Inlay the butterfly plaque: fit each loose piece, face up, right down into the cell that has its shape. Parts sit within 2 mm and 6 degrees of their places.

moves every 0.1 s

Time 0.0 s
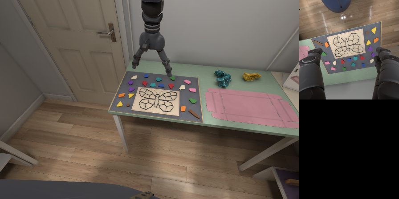C548 R504600391501600500410501544152t500408677i515590678m485590678e587484327

R499499499
B500500504
B500500516
B500500531
B500500545
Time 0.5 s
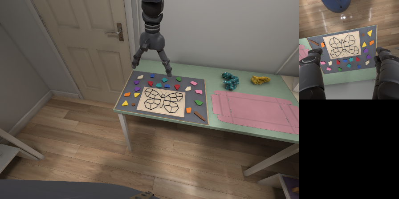C548 R504600391500600499410501544152t500408677i515590678m485590678e589484326

B500500556
B500500564
B500500569
B500500571
B500500569
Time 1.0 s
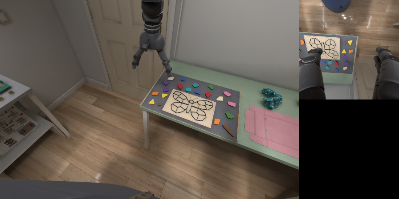C548 R504600391501600499410501544152t500408677i515590678m485590678e590484325

B500500562
B500500552
B500500540
B500500525
hold
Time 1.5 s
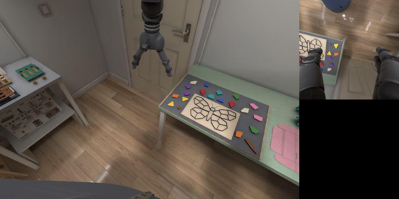C548 R504600391501600499410501544152t500408677i515590678m485590678e588484327

hold
B500500500
hold
hold
hold
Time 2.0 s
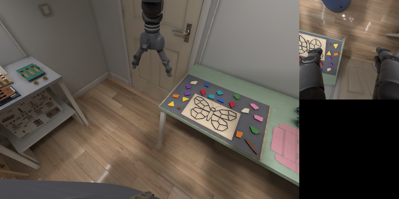C548 R504600391501600499410501544152t500408677i515590678m485590678e588484327

hold
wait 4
Rt500501500i500499500m500499500
R502500502500496499500t500509500i500491500m500491500
R506502505500490499500t500512500i500488500m500488500
R511507509500483500500t500511499i500489499m500489499
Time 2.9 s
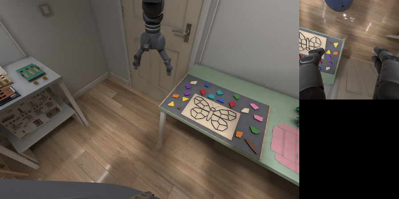C548 R505600392501600499407501537142t500417677i515581679m485581679e587483327

R517514513500476500500t500508499i500490499m500490499
R522521516501470500500t500506500i500489500m500489500e504504501
R524528519501467500500t500506500i500488500m500488500e504506502
R525534519501465500500t500506500i500488500m500488500e503510505
R525539519501464500500t500507500i500488500m500488500e501514507
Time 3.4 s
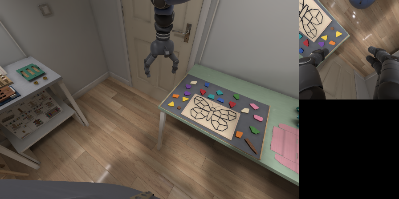C548 R518614401501600499402501481113t500428677i515564678m485564678e588486328

R525543520501464500500t500508500i500488500m500488500e500517509
R525547520501465500500t500509500i500488500m500488500e498520511
R525550519501465500500t500509500i500488497m500488497e496523512
R524552519501465500500t500509500i500488491m500488491e497528513
R522550517501468500500t500510500i500487485m500487485e506540515
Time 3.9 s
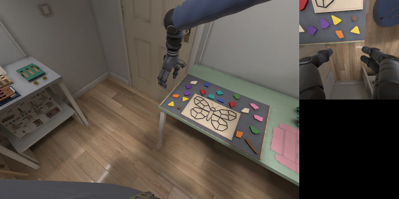C548 R532640412500600499436499424080t500441677i515544674m485544674e587497334

R519544515502473500500t500510500i500488486m500488486e516548514
R515535511502480500500t500511494i500489491m500489491e516544511
R510525507501486500500t500512489i500491497m500491497e511534508
R505514503501491499500t500512485i500496499m500496499e504521505
R501507501501496499500t500512488i500497500m500497500
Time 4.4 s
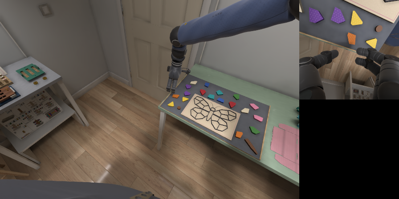C548 R539658417500600500466500406045t500461666i515528660m485528660e593515338

Rt500509493
R499499500500500500500t500507497
Rt500504500
Rt500498502i500496498m500496498
Rt500502500i500499500m500499500
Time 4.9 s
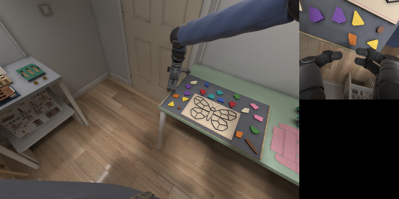C548 R540658418500600500467500405033t500470659i515526660m485526660e593515339

hold
hold
Ri500501500m500501500
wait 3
R498498499
hold
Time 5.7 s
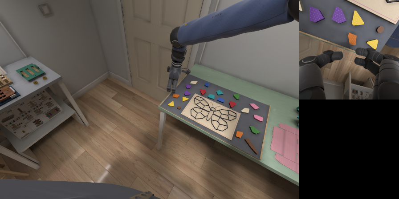C548 R540658418500600500467500405031t500473659i515526660m485526660e593515339

hold
hold
R505504494
R510510489
R512515488
R510516490
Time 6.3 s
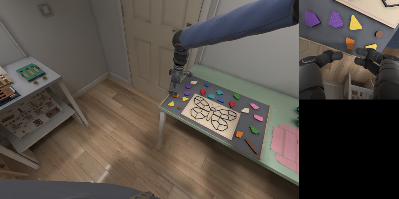C548 R543662414500600500467500405031t500473659i515526660m485526660e597517338

R505516494
R500514498e504518503
R498510499e505520503
R499507499e505517502
R500505499e502513502
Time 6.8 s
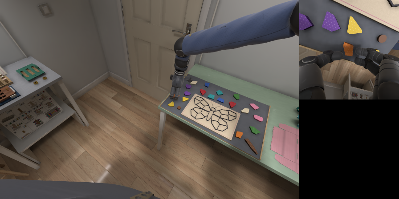C548 R545670413500600500467500405031t500473659i515526660m485526660e600524338

R499502500
R498501500
hold
hold
hold
R499500499
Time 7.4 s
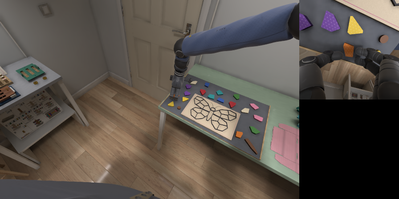C548 R545671413500600500467500405031t500473659i515526660m485526660e601526339

R499502499
R499504499
R499503499
R499502499
R499501500
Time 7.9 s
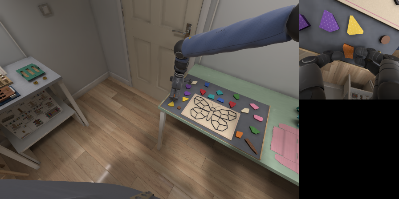C548 R545673413500600500467500405031t500473659i515526660m485526660e601527339

R499501500
hold
R499500499
R499500500
R499501500
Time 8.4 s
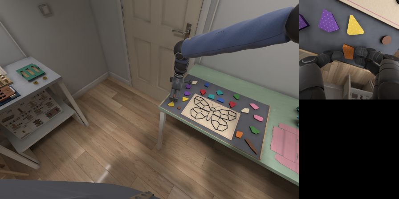C548 R545674413500600500467500405031t500473659i515526660m485526660e600528339

hold
R499501499
hold
R499500499
R499500500
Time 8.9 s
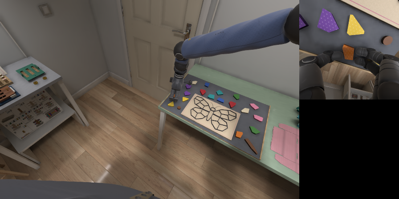C548 R545675413500600500467500405031t500473659i515526660m485526660e600529339

R499501500
R499501500
R499501499
R499499499
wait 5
R499497500
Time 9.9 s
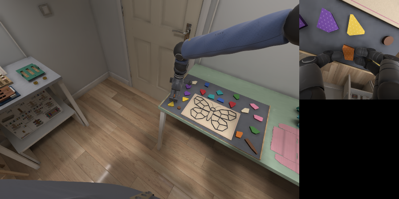C548 R545675413500600500467500405031t500472659i515526660m485526660e600529339

R500495500
R500495500
hold
R498498499
hold
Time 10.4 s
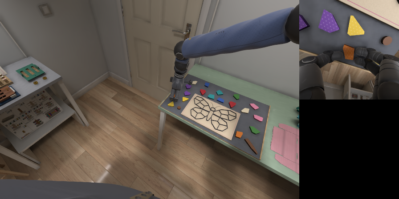C548 R545674413500600500467500405031t500472659i515526660m485526660e601528339

hold
hold
Rt500505500i500495500m500495500
hold
Ri500495500m500495500
Rt500503500i500495500m500495500
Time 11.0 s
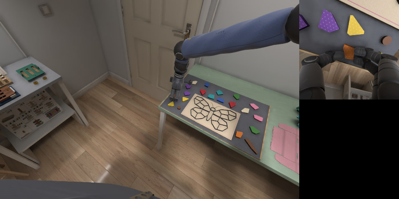C548 R545674413500600500467500405021t500477659i515521660m485521660e601528339

Rt500499500i500499500m500495500
Rm500500499
Rt500501498i500499499m500500499
Rt500503498i500498499m500499499
Rt500502499m500499500
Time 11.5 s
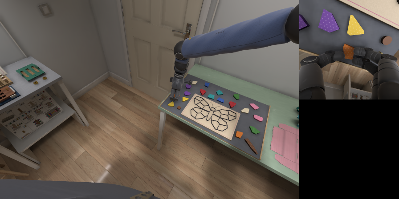C548 R545674413500600500467500405020t500477658i515520660m485519659e601528339

Rt500503499i500496499m500498500
Rt500504499
Rm500497499
hold
R499498500
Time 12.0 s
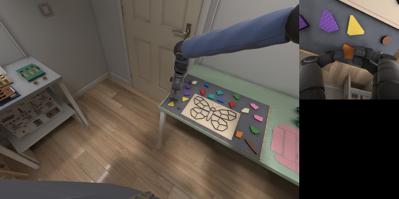C548 R545674413500600500467500405020t500477659i515520660m485518660e601528339

R499495500
R503491499500502500500
R509488497500503500500
R519486496500505500500
R531486494500509500500
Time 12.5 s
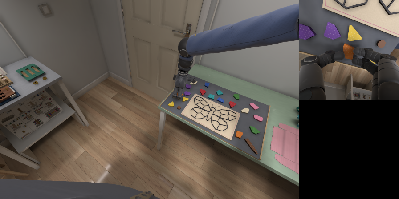C548 R551668412500600500461500408020t500477659i515520660m485518660e605525337

R542488492499512500500
R549492491499514501500e535498483
R550496491499514501500
R545500492499513500500
R536503493499510500500
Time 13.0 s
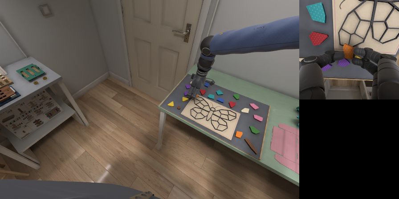C548 R576667407498600499440498420020t500477659i515520660m485518660e623524327

R526504495499507500500
R516503496500505499500
R509502498500503499500
R503500499
hold
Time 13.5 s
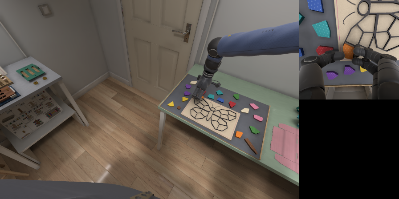C548 R583668406498600499435498424020t500477659i515520660m485518660e629526324

R499499499
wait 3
R498500499
R498502499502500499500
R498503499502500498500
R499503499
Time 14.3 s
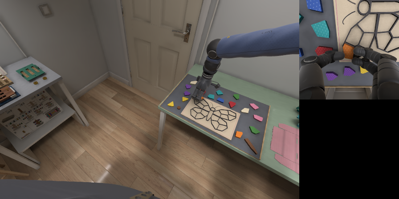C548 R583670406500600500435500424020t500477659i515520660m485518660e629526324

R498502499
R499501499
R499501499
R499501500
hold
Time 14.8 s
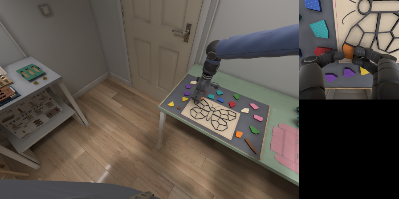C548 R583671406500600500435500424020t500477659i515520660m485518660e629527324

R499501499
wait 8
Rt500502499i500498500m500499500
Rt500501500i500499500m500499500
Rt500499500i500501500m500501500
Rt500497500i500503500m500503500
Rt500495500i500505500m500505500
Rt500492500i500508500m500510500
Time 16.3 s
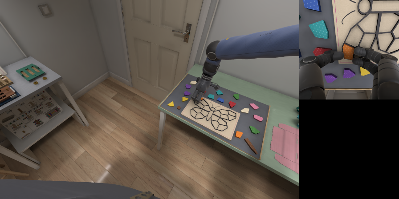C548 R583672406500600500435500424025t500474659i515522660m485521660e629528324

Rt500495499i500507500
hold
hold
Rm500501500
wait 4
R499495500
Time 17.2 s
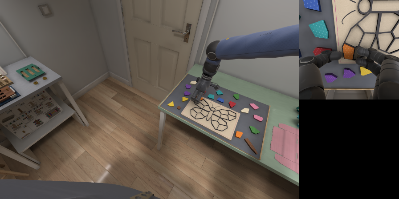C548 R583672406500600500435500424038t500469658i515529660m485529660e629528324

R499492500500501500500
R499489502500505500500
R499488506500511500500
R499491512500520500500
R499495517500528500500
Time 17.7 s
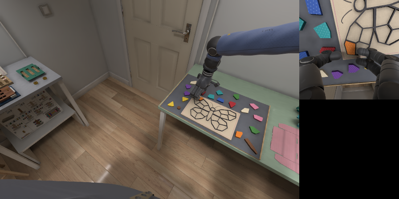C548 R583667409500600501423500437038t500469658i515529660m485529660e629528325

R500498521500534500500
R500498524500539500500e488521511
R500499525500541500500e484522513
R500498526500541500500e486523511
R500499525500541500500e485524511
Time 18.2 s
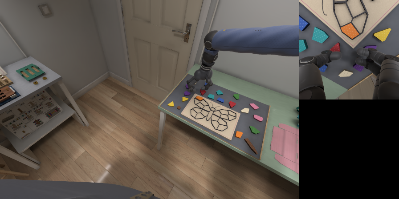C548 R584667422500600500400500504038t500469658i515529660m485529660e624538329

R500499524500541500500e482522512
R500499525500542500500
R500499525500541499500
R500500525500541499500
R499501524501540500500e470513513
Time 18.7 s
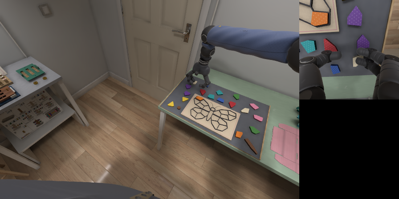C548 R585667436500600499433500574038t500469658i515529660m485529660e613550336

R500502522501537499500e467510513
R500502519501532499500e469514513
R499505513500524500500
R500502510501516500500
R499505505501510499500
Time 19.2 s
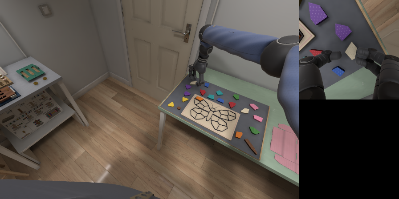C548 R585670446499600500480500598038t500469658i515529660m485529660e600556341

R499502502501505499500
hold
hold
R499498499
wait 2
R499500499
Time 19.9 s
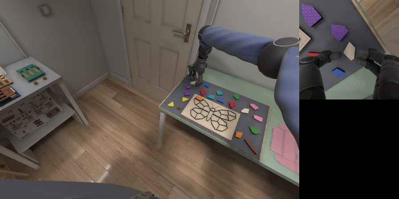C548 R585671447500600500485500599038t500469658i515529660m485529660e599557341

R500502499
R500504499
R500504500
R500504500
R499504499
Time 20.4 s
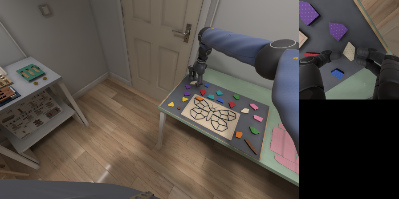C548 R586673447500600500485500599038t500469658i515529660m485529660e598558341

R498504498
R499502498
R499501498
hold
hold
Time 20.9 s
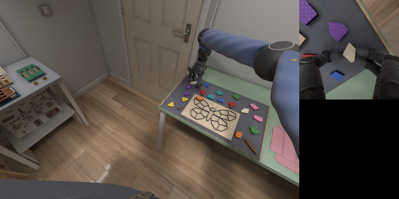C548 R586675447500600501485499599038t500469658i515529660m485529660e598560341

R499498499
hold
Rt500506500i500495500m500495500
hold
Ri500495500m500495500
Rt500502500i500495500m500495500
Rt500498500i500499500m500499500
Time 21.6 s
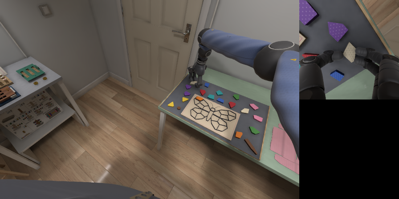C548 R586674447500600501485499599028t500473659i515524660m485524660e598559342

Rt500500499i500499499m500499499
Rt500501499i500499499
Rt500503499i500497499m500497499
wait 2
R499496499
R498493497t500503499
R497489491500496500500t500504499i500497499
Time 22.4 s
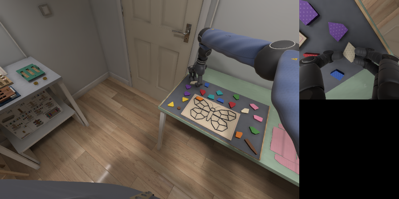C548 R586673447500600501485499599028t500473658i515523660m485523660e599559341

R495487483500492500500
R493485471500486500500
R490485459500480500500e542479482
R488488449500475500500
R486491443499472500500
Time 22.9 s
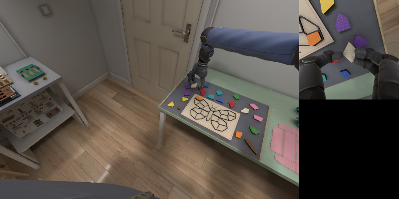C548 R581667429501600502455499589027t500473659i515523660m485523660e620548332

R485496440499470501500
R485498439499469501500e534486477
R485500437498468501500
R485500438498468501500
R486501443499471501500
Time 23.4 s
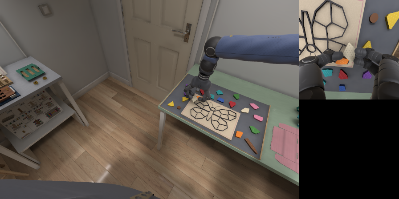C548 R574665396499600502413499550027t500473659i515523660m485523660e640539319

R488503450499475500500e517495486
R490504460498481500500e509495492
R492504472498486500500
R495504483499491501500
R497502491499495501500
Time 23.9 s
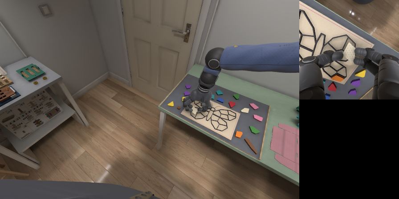C548 R569668377498600501402498519027t500473659i515523660m485523660e646537314

R498500495
hold
hold
R499499500
hold
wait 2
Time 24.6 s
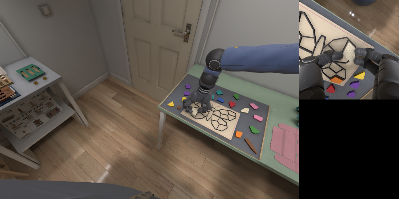C548 R569668376498600500402498517027t500473659i515523660m485523660e646537313

R499500499500500499500
R499502500
R499503500500500499500
R499504500
R499503499
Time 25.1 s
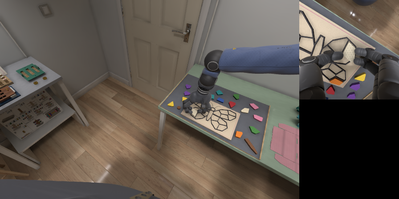C548 R569670376499600500401499517027t500473659i515523660m485523660e645538314

R499501499
R499500500
R498500500
R498501499
R499501499
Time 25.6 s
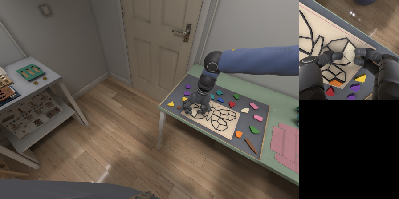C548 R569671376499600500401499517027t500473659i515523660m485523660e645539315

hold
R499499500
hold
hold
Rt500503499i500498500m500498500
Rt500501500i500499500m500499500
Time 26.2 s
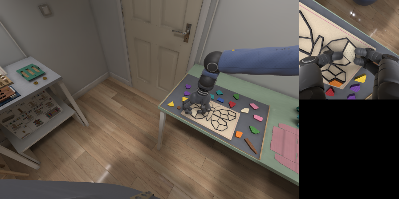C548 R569672376499600500401499517027t500473659i515523660m485523660e645539315

Rt500499500i500501500m500501500
Rt500497500i500503500m500503500
Rt500495500i500505500m500505500
Rt500497500i500505500
Rm500503500
hold
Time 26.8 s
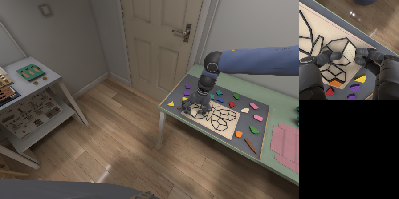C548 R569672376499600500401499517037t500469659i515529660m485529660e645540315

hold
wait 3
R499496499
R498493500
R493489503500504500500
R487488506500509500500
